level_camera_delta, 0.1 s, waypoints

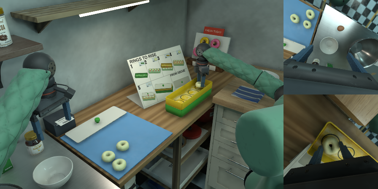R 339 671 1350, 0 100 0, 16 0 -99, 52. L -306 463 650, 0 100 0, -48 0 -88, 110. Base. Camera 759, -2 48 88, 100 4 0

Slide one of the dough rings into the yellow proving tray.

R500516500500500500501 L500499500500500500500 B500500500
